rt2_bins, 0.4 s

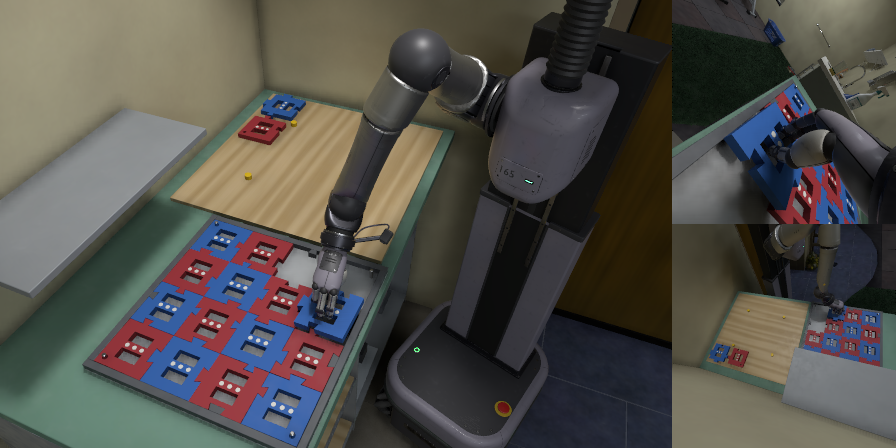R 466 -152 861, 12 0 -99, 92 38 12, 10, tips 14 35 104, 18 58 107, 3 57 107, -8 34 54. Base. Camera 926 250 1655, -55 -47 -69, -65 76 0

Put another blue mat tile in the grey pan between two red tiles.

0 127 128 128 126 127 131 255 128 128 128 128 128 128 128 128 128 128 128 128 128 128 128
